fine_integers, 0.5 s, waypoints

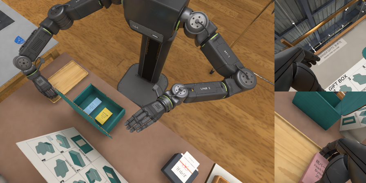R 591 -323 24, 0 0 -100, 26 97 0, 66, tips 13 0 105, 17 78 105, 3 79 105, -11 78 102, -23 73 92. L 584 191 308, 80 -33 -50, -46 19 -87, 81, tips 13 10 103, 18 -89 104, 3 -90 105, -10 -90 102, -24 -88 86. Base. Camera 709 240 861, -39 -16 -91, -50 87 6
59084,-32331,2364,-4076,-31110,40,6581,1326,30,10454,1742,7844,10541,340,7898,10529,-1108,7836,10191,-2278,7340,9214,58368,19102,30845,-12891,19311,-11194,8060,1268,1040,10329,1772,-8910,10423,336,-8963,10523,-1050,-9010,10211,-2363,-8797,8568,0,0,0

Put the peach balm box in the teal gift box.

59258,-32232,4164,-4094,-31221,-86,5081,1305,1959,10435,1742,6787,10639,342,7483,10542,-1068,7457,10209,-2348,7565,9109,58376,19163,30836,-12891,19312,-11191,8060,1265,1033,10331,1775,-8903,10426,332,-8953,10525,-1055,-9012,10209,-2367,-8789,8573,18,-38,-1
